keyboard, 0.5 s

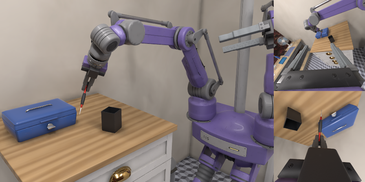R -189 267 868, -39 80 46, -92 -33 -20, 6. L 251 83 695, -89 31 32, 43 43 79, 80. Camera 458, 0 31 95, 100 0 0

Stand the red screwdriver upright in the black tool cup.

R> d40 r18 w32 i16 q13 l1 x6
